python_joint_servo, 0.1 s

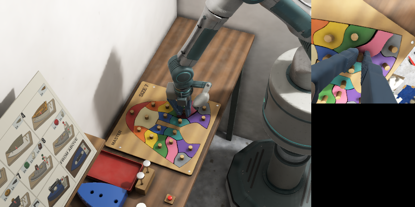R joints -34 38 115 -3 32 -66, 421 252 29, -6 -7 -100, -98 -20 8, 13. Torso joints 173. Camera 76 1197 1336, 28 -56 -78, -92 -39 -5
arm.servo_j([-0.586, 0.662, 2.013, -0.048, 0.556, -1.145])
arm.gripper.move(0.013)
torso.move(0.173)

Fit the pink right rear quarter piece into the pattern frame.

arm.servo_j([-0.584, 0.661, 2.021, -0.041, 0.543, -1.154])
arm.gripper.move(0.009)
